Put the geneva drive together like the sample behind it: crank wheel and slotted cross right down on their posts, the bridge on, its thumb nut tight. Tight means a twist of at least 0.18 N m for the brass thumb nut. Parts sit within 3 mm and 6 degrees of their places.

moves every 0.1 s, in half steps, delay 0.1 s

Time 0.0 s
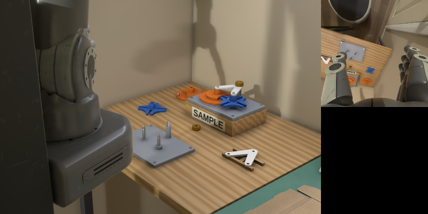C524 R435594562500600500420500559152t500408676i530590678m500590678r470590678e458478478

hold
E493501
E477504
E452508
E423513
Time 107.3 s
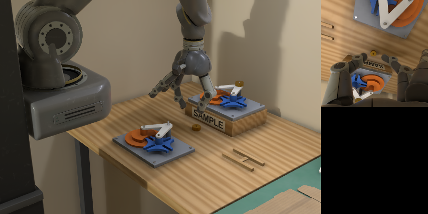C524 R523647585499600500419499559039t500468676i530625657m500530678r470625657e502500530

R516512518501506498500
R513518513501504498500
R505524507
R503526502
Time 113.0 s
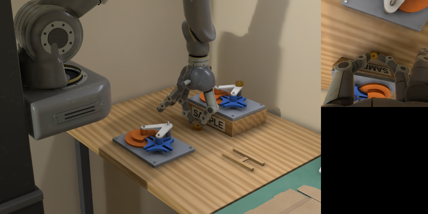C524 R526660588500600501421500562019t500477676i530621661m500520678r470623658e507509537

hold
hold
R503492500500504500500
R503484500500508500500
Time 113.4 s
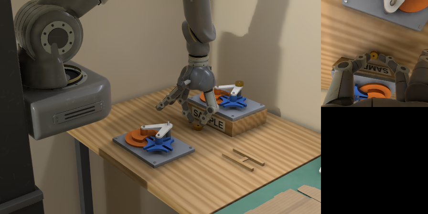C524 R526660588500600500422500562020t500477676i530624657m500521678r470624657e507509536

R504476501500512500500
R504472501500514500500
R506476502500512500500
R503484502499508502500
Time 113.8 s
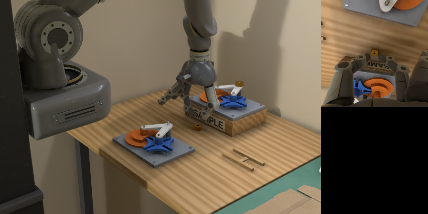C524 R528655589500600501428500569020t500477676i530624657m500521678r470624657e505505535

R502492501
R502496501500502500500
hold
hold
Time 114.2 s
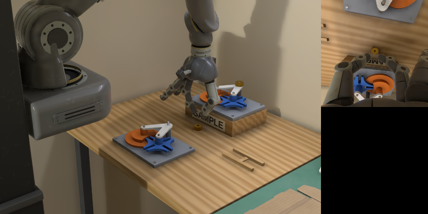C524 R528653589500600500430500571020t500477676i530625657m500521678r470624657e505505534

Rt500499500m500501500
Rt500490504m500510503
Rt500470507m500533506
Rt500443503m500555503
Rt500441497m500556497
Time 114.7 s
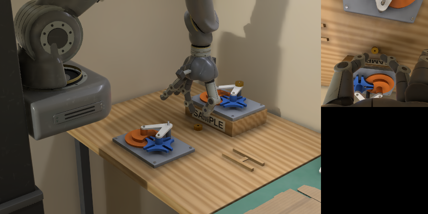C524 R528653589500600500430500571041t500468680i530624657m500532682r470624657e505505534

Rt500459494m500539493
Rm500519495
Rt500488496
hold
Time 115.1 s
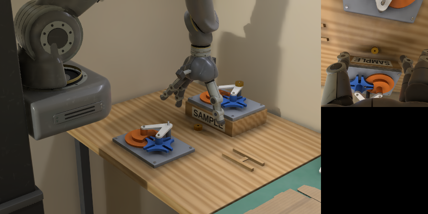C524 R528653589500600500430500571152t500412678i530624657m500589678r470624657e505505534

Rt500501499m500496500
Rt500512500m500488500
Rt500512499
Rt500508498m500490499
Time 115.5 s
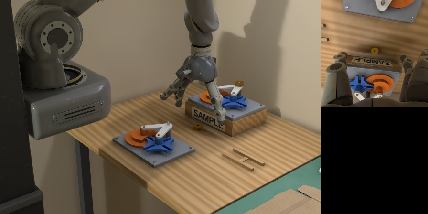C524 R528653589500600500430500571148t500413677i530624657m500584679r470624657e505505534

Rt500507499m500490500
Rt500507500m500489500
Rt500507500m500488500
Rt500507500m500489500
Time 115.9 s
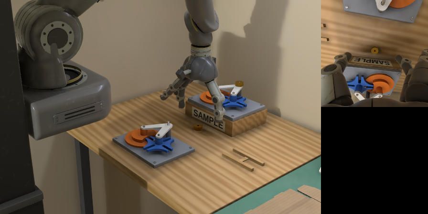C524 R528653589500600500430500571121t500424676i530625657m500569678r470624657e505505534

Rt500507500m500489500
Rt500508500m500488500
Rt500508500m500489500
Rt500509500m500488498
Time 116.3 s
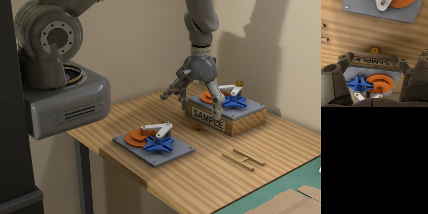C524 R528653589500600500430500571099t500432676i530624657m500555678r470624657e505505534

Rt500509499m500488492
Rt500509499m500488487
Rt500510500m500488485
Rt500510500m500489489
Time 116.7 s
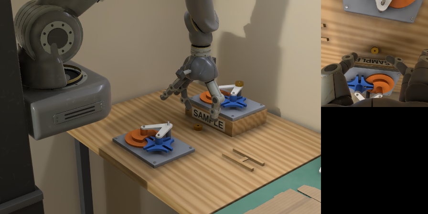C524 R528653589500600500430500571073t500442676i530625657m500538668r470624657e505505534

Rt500511496m500497495
Rt500512490m500498498
Rt500512485m500498499
Rt500512486m500497500
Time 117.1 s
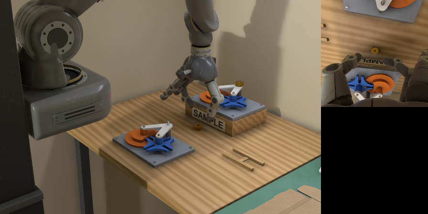C524 R528653589500600500430500571054t500454672i530625657m500532660r470624657e505505534

Rt500510490
Rt500503501i500499500m500495499r500499501
Rt500495504i500500499m500499500r500500499
Rt500499499i500501499r500500499
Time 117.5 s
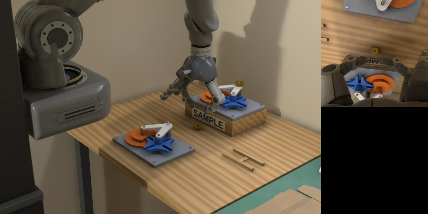C524 R528653589500600500430500571038t500466660i530623658m500528660r470624657e505505534

Rt500501497r500501499
Rt500504497m500501500
Rm500501500
Rt500503500
hold
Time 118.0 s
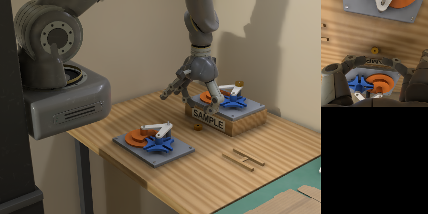C524 R528653589500600500430500571038t500468658i530625657m500529660r470625657e505505534

hold
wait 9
R500506500
R500514500500498500500
R500520500
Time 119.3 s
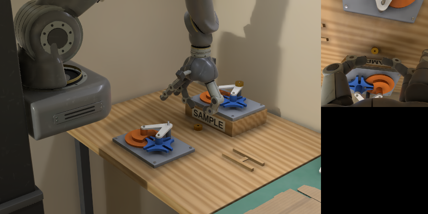C524 R528654589500600500430500571037t500469658i530625657m500529660r470625657e505505535

R498524499500498500500
R498526499500498500500
R500526500500496500500
R500526500
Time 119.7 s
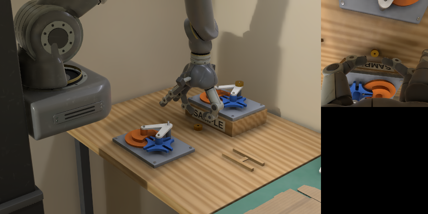C524 R528659589500600500428500570037t500469658i530625657m500529660r470625657e507508537

R500526500500498500500
R499526502501498498500
R500526500501496498500
R500520500
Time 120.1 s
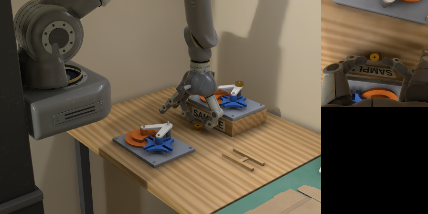C524 R528666589500600500426500568037t500469658i530625657m500529660r470625657e509513540

R500514500
R498506499
R498502499
hold
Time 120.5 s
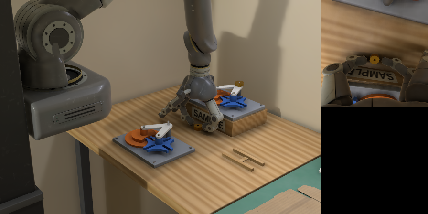C524 R528668589500600500426500568037t500469658i530625657m500529660r470625657e509515541

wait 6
R500502500
R502502501
R502504501
hold
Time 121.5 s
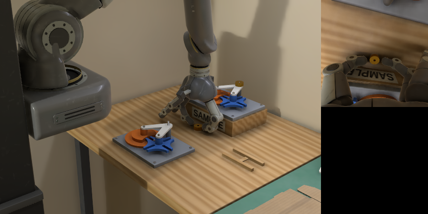C524 R528668589500600500426500568037t500469658i530625657m500529660r470625657e509515541

R500502500
R501502498
hold
hold
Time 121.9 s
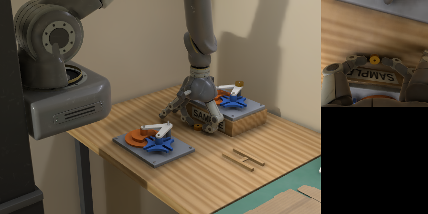C524 R528669589500600500426500568037t500469658i530625657m500529660r470625657e510516541

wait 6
R499500502
R497502500
hold
hold
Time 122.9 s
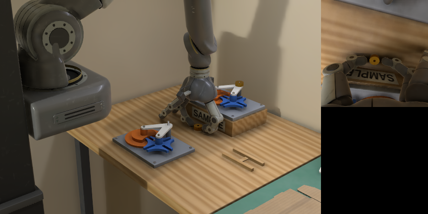C524 R528669589500600500426500568037t500469658i530625657m500529660r470625657e509516541

hold
Rt500505500m500495500
hold
Rm500495500
Rt500503499m500495500
Rt500503499m500495500
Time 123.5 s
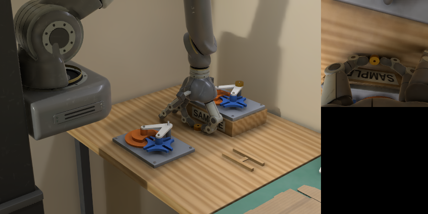C524 R528669589500600500426500568028t500473658i530625657m500524660r470625657e509516541

Rt500503500m500495500
Rt500503500m500499500
Rt500500499i500498501m500498498r500499501
Rt500501498i500494505m500495497r500493506
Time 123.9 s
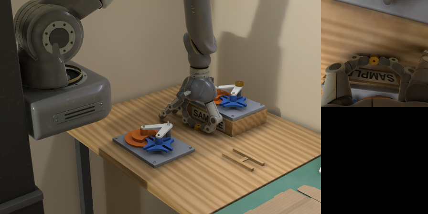C524 R528669589500600500426500568023t500475658i530624657m500521660r470625657e509516541

Ri500493506
Rt500503499i500492506r500492506
Ri500492506m500496499r500492506
Ri500492506r500492506
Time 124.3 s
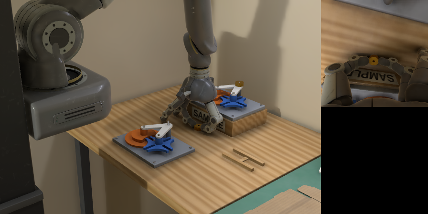C524 R528669589500600501426500568022t500474658i530616663m500520659r470616663e509516541

Ri500492505m500495499r500492505
Ri500492505r500492505
Rt500503499i500492505r500492505
Ri500492505r500492505
